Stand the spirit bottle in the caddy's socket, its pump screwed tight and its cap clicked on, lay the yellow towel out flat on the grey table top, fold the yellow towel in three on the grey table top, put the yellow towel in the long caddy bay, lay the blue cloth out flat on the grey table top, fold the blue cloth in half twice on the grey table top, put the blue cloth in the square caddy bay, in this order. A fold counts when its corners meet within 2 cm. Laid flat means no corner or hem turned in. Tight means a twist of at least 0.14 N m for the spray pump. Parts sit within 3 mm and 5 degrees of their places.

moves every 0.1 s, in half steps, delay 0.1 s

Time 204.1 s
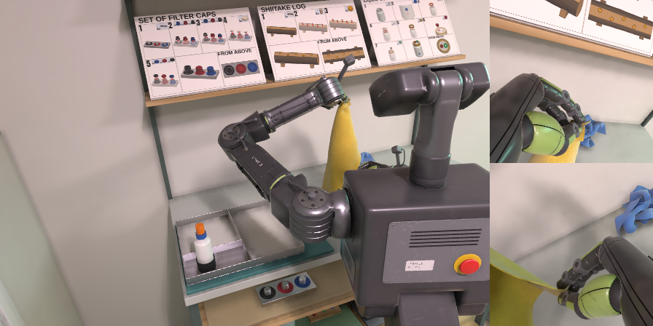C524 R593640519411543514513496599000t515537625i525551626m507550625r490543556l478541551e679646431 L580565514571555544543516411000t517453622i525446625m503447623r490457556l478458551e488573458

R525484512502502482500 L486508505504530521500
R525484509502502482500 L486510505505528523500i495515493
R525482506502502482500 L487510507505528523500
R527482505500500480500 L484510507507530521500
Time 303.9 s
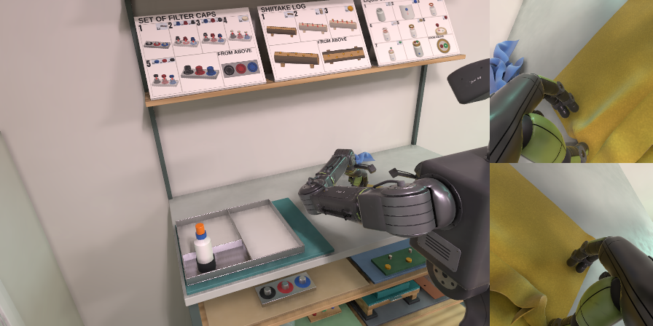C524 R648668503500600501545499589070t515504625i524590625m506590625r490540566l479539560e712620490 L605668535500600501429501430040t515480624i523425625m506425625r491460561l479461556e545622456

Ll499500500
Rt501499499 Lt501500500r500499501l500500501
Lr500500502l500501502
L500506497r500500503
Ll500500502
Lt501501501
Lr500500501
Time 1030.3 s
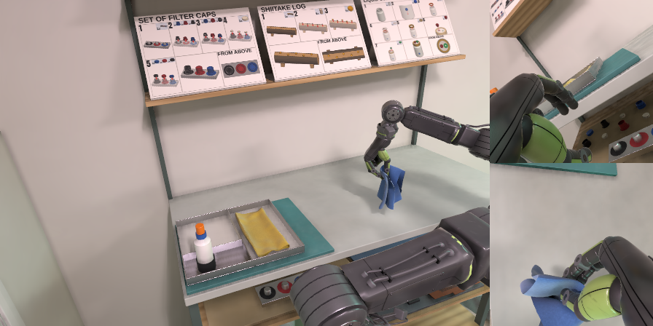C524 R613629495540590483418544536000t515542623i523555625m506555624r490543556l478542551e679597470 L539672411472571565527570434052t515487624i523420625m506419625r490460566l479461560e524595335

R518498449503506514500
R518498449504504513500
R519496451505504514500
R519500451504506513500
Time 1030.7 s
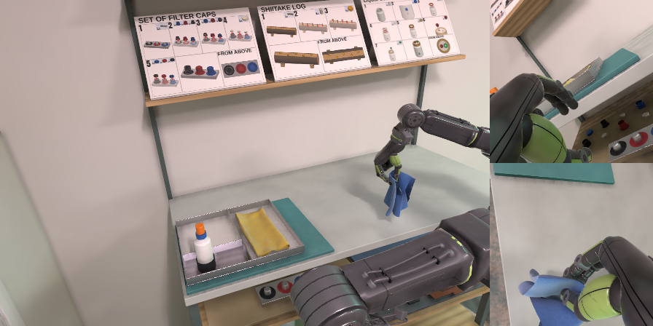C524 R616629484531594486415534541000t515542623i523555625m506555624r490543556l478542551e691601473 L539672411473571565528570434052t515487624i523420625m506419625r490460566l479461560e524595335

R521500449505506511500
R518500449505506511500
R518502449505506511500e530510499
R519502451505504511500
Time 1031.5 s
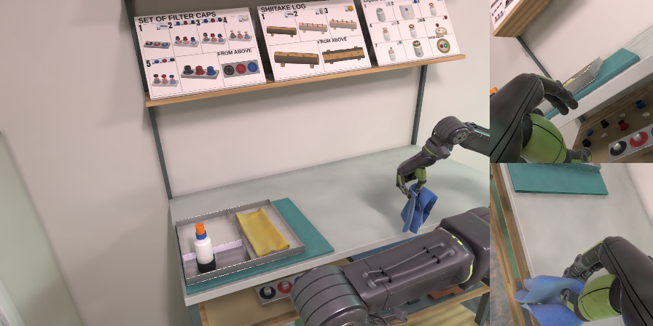C524 R622631463513599492415515551000t515542623i523555625m506555624r490543556l478542551e705608473 L539672411473571565528570434052t515487624i523420625m506419625r490460566l479461560e524595335

R519516448507506510500
R518522455507506510500
R513526465507506510500
R509532478506506509500
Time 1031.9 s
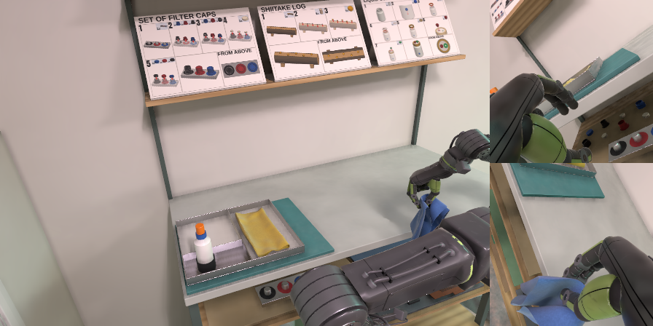C524 R625635453504600497417505555000t515542623i523555625m506555624r490543556l478542551e709613471 L539672411473571565528570434052t515487624i523420625m506419625r490460566l479461560e524595335

R506534489503506506500
R504530496501504504500
R503526497501502501500
R503516497501502501500
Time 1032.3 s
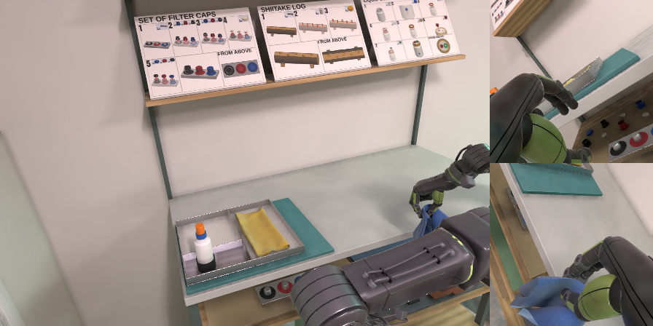C524 R626642451500600499419500558000t515542623i523555625m506555624r490543556l478542551e712618470 L539672411473571565528570434052t515487624i523420625m506419625r490460566l479461560e524595335

hold
hold
hold
hold
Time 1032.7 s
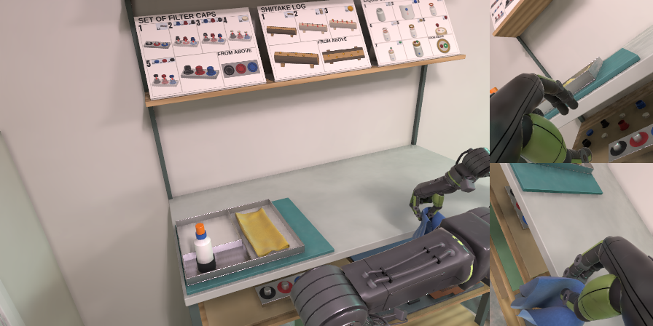C524 R626644451500600500419500559000t515542623i523555625m506555624r490543556l478542551e712620469 L539672411472571565528570434052t515487624i523420625m506419625r490460566l479461560e524595335

hold
R501498501
hold
hold
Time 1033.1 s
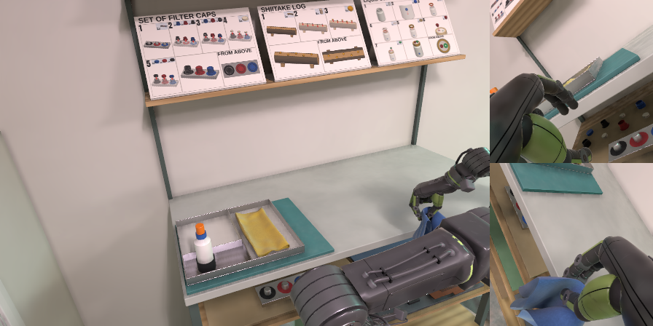C524 R626644451500600500419500559000t515542623i523555625m506555624r490543556l478542551e712620469 L539672411472571565528570434052t515487624i523420625m506419625r490460566l479461560e524595335

hold
hold
hold
hold
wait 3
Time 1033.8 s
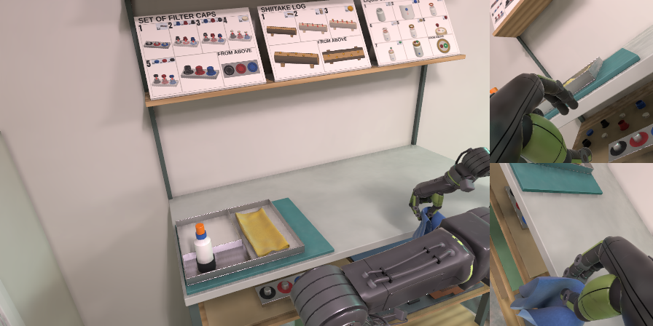C524 R626644451500600500419500559000t515542623i523555625m506555624r490543556l478542551e712620469 L539672411473571565528570434052t515487624i523420625m506419625r490460566l479461560e524595335

hold
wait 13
R503502500
R501508501500502500500
R501514504
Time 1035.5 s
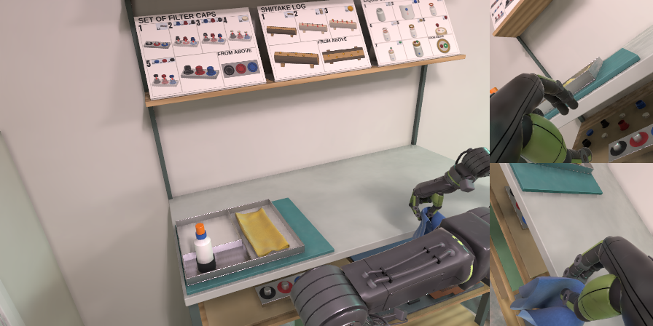C524 R626644451500600500419500559000t515542623i523555625m506555624r490543556l478542551e712620469 L539672411472571565528570434052t515487624i523420625m506419625r490460566l479461560e524595335

R500516506500504500500
R500518508
R500518511501504499500
R500514514500506497500
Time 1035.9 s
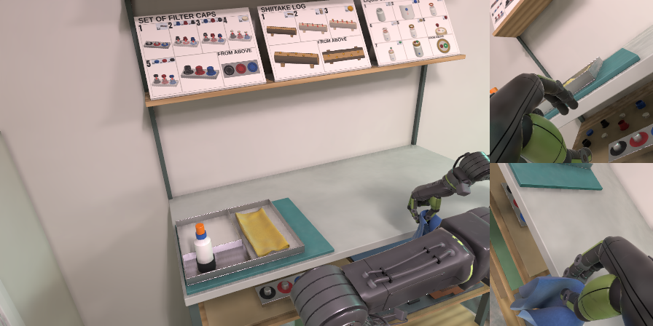C524 R625648453500600500420500561000t515542623i523555625m506555624r490543556l478542551e713622468 L539672411472571565528570434052t515487624i523420625m506419625r490460566l479461560e524595335

R498510516499506499500
R497508517499504499500
R495508518499504499500
R493506521499504499500
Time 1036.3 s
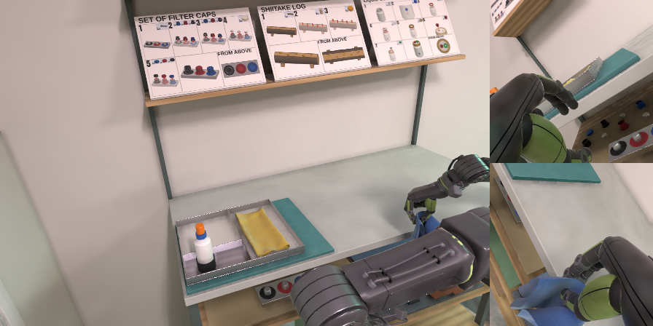C524 R625651456501600499423502564000t515542623i523555625m506555624r490543556l478542551e713623468 L539672411472571565528570434052t515487624i523420625m506419625r490460566l479461560e524595335

R491506522499506499500
R493506521499506499500
R494508520499506499500
R495508521499506499500
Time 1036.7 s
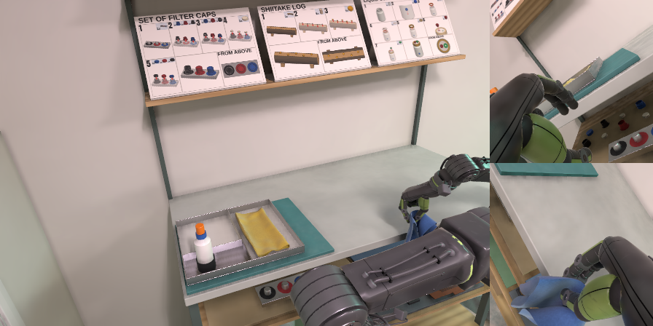C524 R623652461503600498425504567000t515542623i523555625m506555624r490543556l478542551e711623468 L539672411472571565528570434052t515487624i523420625m506419625r490460566l479461560e524595335

R495506521499506499500e493494504
R494506520499506499500
R494506520499506499500
R493506521499506499500
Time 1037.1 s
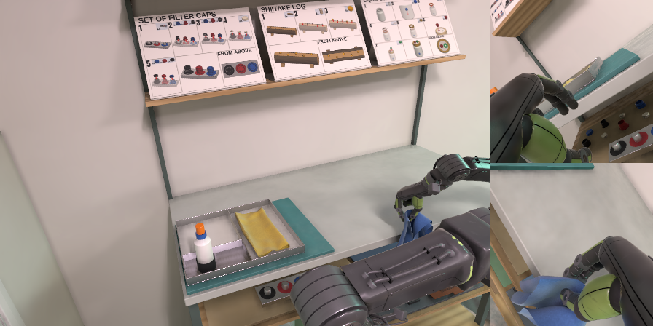C524 R621654465504600496429506570000t515542623i523555625m506555624r490543556l478542551e710623468 L539672411473571565528570434052t515487624i523420625m506419625r490460566l479461560e524595335

R493506521499506499500
R493506521499508499500
R494508520499508499500
R494508520497508497500
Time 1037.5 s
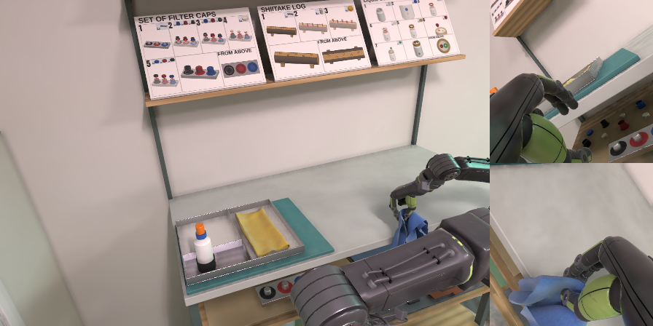C524 R619656470506600494432508573000t515542623i523555625m506555624r490543556l478542551e707623468 L539672411472571565528570434052t515487624i523420625m506419625r490460566l479461560e524595335

R494506520496510499500
R494504520496512499500
R494504520497512497500m500493497
R495504518499510499500
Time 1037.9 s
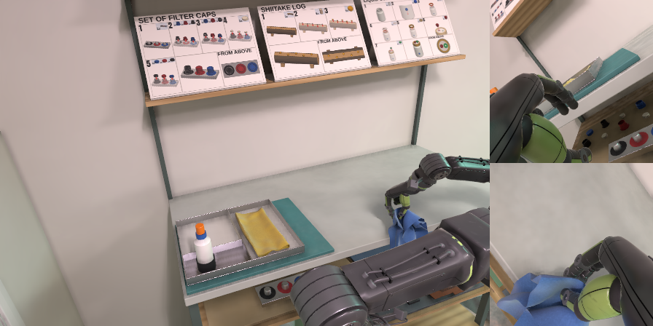C524 R617658474507599491438511578000t515542623i523555625m506555624r490543556l478542551e705623468 L539672411472571565528570434052t515487624i523420625m506419625r490460566l479461560e524595335

R497504517499508499500
R498502513499508499500
R498500510
R500500506500502500500
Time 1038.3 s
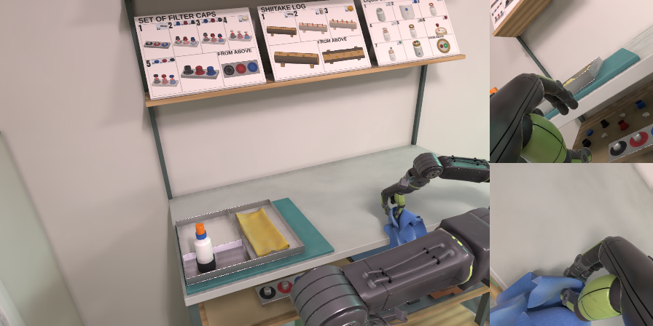C524 R616659478508599489444514581000t516542623i523555625m507555624r490543556l478542551e702623468 L539672411472571565528570434052t515487624i523420625m506419625r490460566l479461560e524595335

hold
hold
hold
R503498497
hold
